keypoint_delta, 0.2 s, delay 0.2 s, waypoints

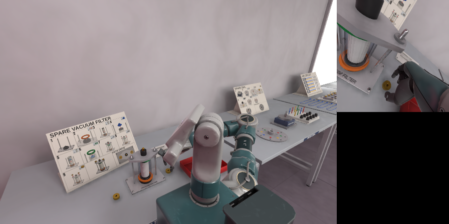R -9 616 755, 0 100 -1, -51 1 86, 28, tips 15 17 124, 16 76 126, 6 43 74, -10 40 66, -21 39 59. Base. Camera 657, -1 37 93, 100 2 0

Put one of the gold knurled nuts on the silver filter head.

R499513501498499503503499495t500500500m501500500r500500499l500501499 B500500500
